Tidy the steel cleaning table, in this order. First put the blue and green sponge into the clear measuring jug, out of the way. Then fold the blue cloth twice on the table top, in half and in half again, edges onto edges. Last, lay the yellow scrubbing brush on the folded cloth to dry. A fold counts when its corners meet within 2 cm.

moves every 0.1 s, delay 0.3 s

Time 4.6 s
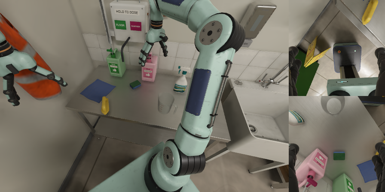C549 R513601418500600500415500447152t500408677i515590678m485590678e550536337 L385593340500600500584500553152t500592677i515409678m485409678e403530253

hold
R498503501501502500500t500504500i500497500m500497500 Lt500496500i500504500m500504500
R495507503502504500500t500507500i500493500m500493500 Lt500493500i500508500m500508500
R490515506505507499500t500510500i500490500m500490500 Lt500490500i500510500m500510500
R484524509507512498500t500510500i500490500m500490500 Lt500489500i500510500m500510500
R478532511510516498500t500509500i500490500m500490500 Lt500491500i500510500m500510500
R474537514512519498500t500507500i500489500m500489500e483498502 Lt500493500i500511500m500511500
R473540514512520498500t500506499i500490499m500490499e475498502 Lt500494500i500511500m500511500
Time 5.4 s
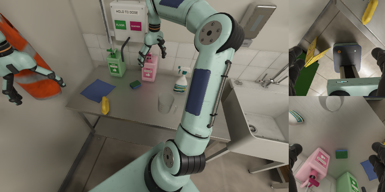C549 R510606420501600505411503454142t500417677i515581679m485581679e549536337 L385593340500600500584500553142t500583677i515419678m485419678e403530253

R471539512513520498500t500506499i500490499m500490499e469499502 Lt500494500i500511500m500511500
R472539510513519498500t500506500i500490500m500490500e466500503 Lt500494500i500511500m500511500
R472538508512519498500t500507500i500489500m500489500e462502504 Lt500493500i500511500m500511500
R472538506512519498500t500508500i500488500m500488500e461506507 Lt500492500i500511500m500511500
R471539506513519498500t500509500i500495500m500495500e459511509 Lt500491500i500511500m500511500
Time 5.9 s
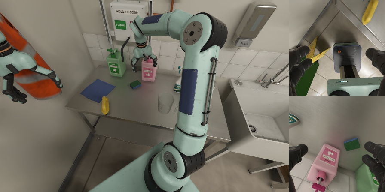C549 R497625427511597523402513489115t500428676i515565678m485565678e539536339 L385593340500600500584500553114t500571677i515435678m485435678e403530253

R471540506513519498500t500509500i500495500m500495500 Lt500491500i500512500m500512500
R469541507513519498500t500509500i500497500m500497500 Lt500491500i500512500m500512500
R468542508513520497500t500501500i500499500m500499500 Lt500491500i500512500m500512500
R470541511513521497500t500503500i500493500m500493500 Lt500491500i500512500m500512500
R473539516513520497500t500499500i500499500m500499500e450542517 Lt500491500i500512500m500512500
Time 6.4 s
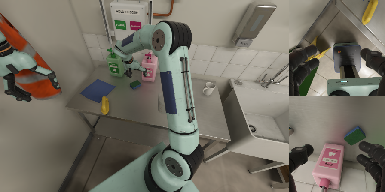C549 R482646431525590536405515527091t500440677i515554678m485554678e517541344 L385593340500600500585500553085t500559677i515452678m485452678e403530253

R477535520512518498500t500503500e462547521 Lt500490500i500512500m500512500
R481532522511517498500t500503500i500499500m500499500e469550521 Lt500489500i500511500m500511500
R484529523510516498500t500510500i500494500m500494500 Lt500489500i500506500m500506500
R485526522510514498500t500502500i500501500m500501500 Lt500489500i500504500m500504500
R486524521509512498500t500501500 Lt500489500
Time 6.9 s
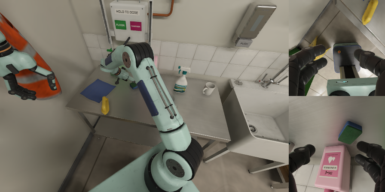C549 R469666439543580542422510561085t500444677i515551678m485551678e491561353 L385593340500600500585500553054t500546677i515469678m485469678e403529253

R488520518508511499500t500498500i500504500m500504500 Lt500498499
R492515514506508499500 Lt500495499i500504499m500504499
R495509509504505499500 Lt500498500i500500499m500500499
R498504504 Lt500495500
Lt500499500i500499500m500499500
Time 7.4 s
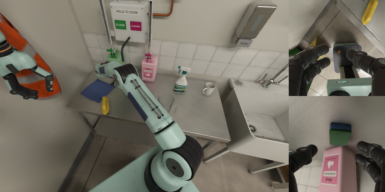C549 R462677449555572541438502579081t500448677i515551678m485551678e476589359 L385593340500600500584500553035t500532677i515475678m485475678e403530253

Lt500496498i500503499m500503499
Lt500493498i500507499m500507499
Rt500501500i500499500m500499500 Lt500493498
R501503500t500502500 Li500504499m500504499
R503507502500499500500t500505500i500496500m500496500 Lt500503502i500495502m500495502
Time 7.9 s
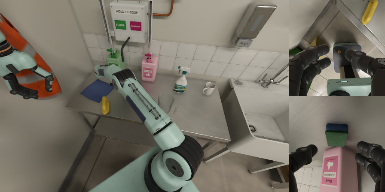C549 R461680451558571541442500582081t500448677i515551678m485551678e473596360 L385593340500600500584500553030t500528676i515476677m485476677e403530253

R507513504t500502500i500498500m500498500
R510518506500499501500t500503500i500497500m500497500
R512522506500498501500t500499500i500499500m500499500 Li500497500m500497500
R512524506
R509522506
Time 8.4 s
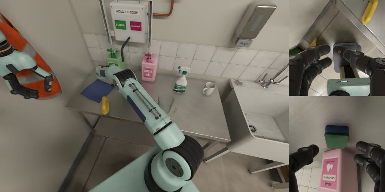C549 R463684453557571542441500581076t500451677i515549678m485549678e474597360 L385593340500600500584500553026t500526676i515477678m485477678e403530253

R507518506500499500500
R505514504
R504510502t500501500i500499500m500499500
R501505501t500505500i500495500m500495500
R501503501t500508500i500492500m500492500
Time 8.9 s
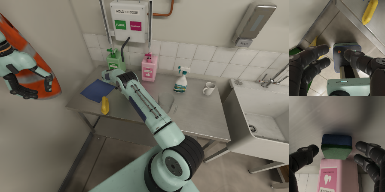C549 R468695456556571542440500580075t500450677i515548678m485548678e476603363 L385593340500600500584500553029t500526677i515475678m485475678e403530253

R501503500500500500500t500511500i500489500m500489500
Rt500512500i500488500m500488500
Rt500511500i500488500m500489500
Rt500506500i500489500m500495500
Rt500501500i500495500m500495500
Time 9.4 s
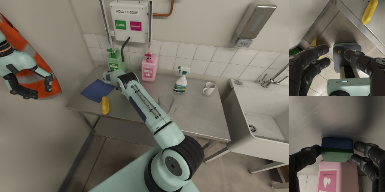C549 R468697457556571543439499580060t500459677i515543678m485540678e476605364 L385593340500600500585500553029t500526677i515475678m485475678e403530253

Ri500494500
Rt500500499
hold
Ri500494499
Rt500501499
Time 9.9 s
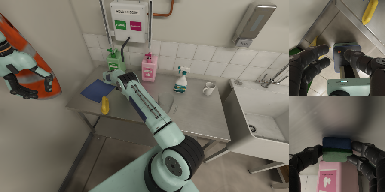C549 R468696457556571544439499579051t500462677i515538679m485534679e476604364 L385593340500600500585500553029t500526677i515475678m485475678e403530253

Rt500501500
Rt500501500
Rt500501500
Rt500501500
Ri500499500
Rt500505499i500497499m500496499
Rt500509498i500494499m500493498
R501501498t500512497i500491498m500491497
R500498496m500492498
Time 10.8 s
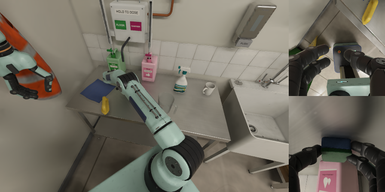C549 R468696457556571544439499579053t500459677i515537678m485533679e476604364 L385593340500600500584500553029t500526677i515475678m485475678e403530253

R499492494i500491499m500493499
R498484491t500508499m500493499
R499477486499500502500i500493499
R501471479497501504500t500508499i500493499m500494499
R505467472495502507500m500494499
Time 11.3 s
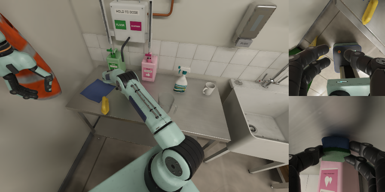C549 R468695455556571543439500580042t500466675i515533677m485528677e476602363 L385593340500600500584500553029t500526677i515475678m485475678e403530253

R509466467494502509500t500505499m500495499e521440487
R514466465493502510500t500503500i500496500m500497500e524440483
R516467465492502511500t500502500i500498500m500498500e528444482
R520467467491503512500t500501500m500499500e537448484
R525467470490503514500e543452484
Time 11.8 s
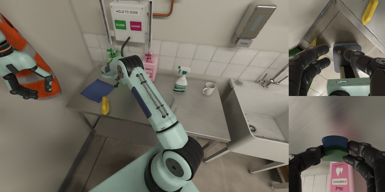C549 R470679441548579538440498580036t500469676i515530677m485525677e482578359 L385593340500600500584500553029t500526677i515475678m485475678e403530253

R529468472489503515500t500501500i500498500m500499500e551457485
R532468473489503515500
R534468473489503515500i500498500
R535468473489503516500
R536469473488503516500i500498499
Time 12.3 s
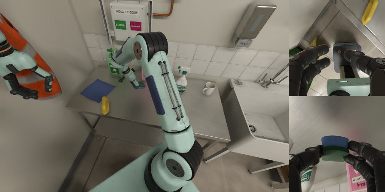C549 R480664426531592525444497582041t500465677i515531678m485526678e502550349 L385593340500600500585500553029t500526677i515475678m485475678e403530253

R539474473488503516500t500503499
R542481474489503516500
R546488473489503516500
R548493473489503516500t500505499i500496499m500497499
R550496474489503515500t500507499i500495499m500496499
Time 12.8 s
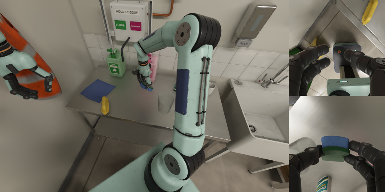C549 R498648411504600506448497586043t500464677i515532678m485527678e534536339 L385593340500600500584500553029t500526677i515475678m485475678e403530253

R549497474489502515500
R545498476490502514500i500495499
R540499479492502512500t500504499
R529500485494502509500t500503499i500496499m500497499
R518500491496501506500i500497499m500498499
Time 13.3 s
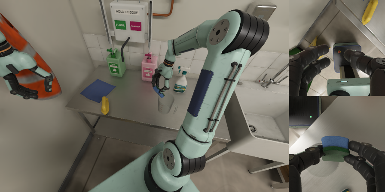C549 R524644395474596487453499588041t500466677i515532678m485527678e554532329 L385593340500600500584500553029t500526677i515475678m485475678e403530253

R509500496497500503500
Rt500503500i500498500m500498500
Ri500497500
Rt500505499m500497499
Rt500505499
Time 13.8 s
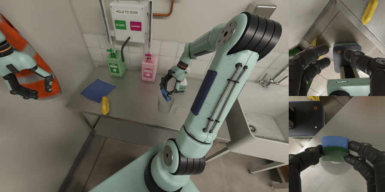C549 R535644389462591480455501589042t500465677i515532678m485527678e560533327 L385593340500600500585500553029t500526677i515475678m485475678e403530253

R501501500t500504499m500497499
R501504501t500503499i500497499
R502509503m500498500
R502515505
R503520505501500500500t500504499i500496499m500497499
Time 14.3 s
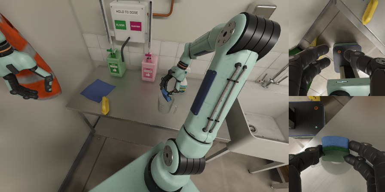C549 R535644389463591480455501589042t500465677i515532679m485527678e560533328 L385593340500600500585500553029t500526677i515475678m485475678e403530253

R503523505t500505499m500496499
R502524503t500506499
R500522501i500495499m500496499
R500518500t500504499i500497499m500498499
R500513500t500498500i500503500m500506500
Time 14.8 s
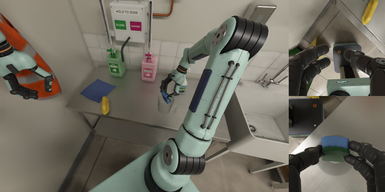C549 R536654391462591480455501589043t500464677i515532678m485527678e560536333 L385593340500600500585500553029t500526677i515475678m485475678e403530253

R500509499t500490500i500511500m500516500
Rt500488500i500514500m500518500
Rt500489499i500512499m500516499
Rt500494499m500508499
Rt500498500i500502500m500503500
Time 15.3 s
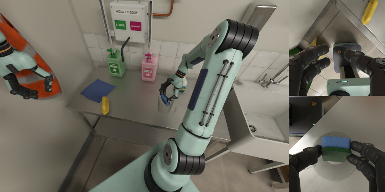C549 R536662391462591481455500589056t500459677i515539678m485537679e559540338 L385593340500600500584500553029t500526677i515475678m485475678e403530253

hold
Rm500499500
Rm500499500
hold
hold
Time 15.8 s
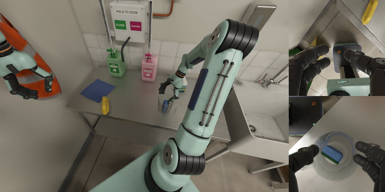C549 R536662391463591481455500589074t500451677i515547678m485547678e560540338 L385593340500600500584500553029t500526677i515475678m485475678e403530253

hold
hold
hold
hold
hold
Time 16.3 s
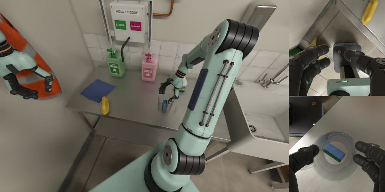C549 R536662391463591481455500589073t500451677i515547678m485547678e560540338 L385593340500600500584500553029t500526677i515475678m485475678e403530253

hold
R500496500
R499492500
R496487501500501500500
R490485503500503499500t500501500i500499500m500499500
R479488506500506499500t500503500i500498500m500498500
R468493508500508499500t500501500i500499500m500499500
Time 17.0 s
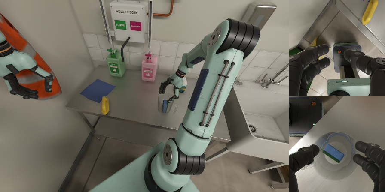C549 R536660391463591481455500589073t500451677i515547678m485547678e559539337 L385593340500600500585500553029t500526677i515475678m485475678e403530253

R458500511500510498500
R451505514501512498500
R447507514501514498500
R447507514501514498500
R447507514501514498500
